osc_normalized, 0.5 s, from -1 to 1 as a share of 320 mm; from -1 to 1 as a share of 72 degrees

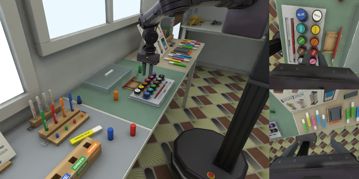R 406 -178 358, 0 0 -100, 11 -99 0, 110. L 387 331 85, -1 0 -100, 97 22 -1, 24. Base. Camera -118 1073 529, 53 -67 -52, -77 -64 4

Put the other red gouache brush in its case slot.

[-0.001, -0.001, 0.001, 0.000, 0.000, 0.000, -1.00, 0.289, 0.050, -0.046, 0.000, 0.000, 0.000, 0.55, 0.000, 0.000, 0.000]
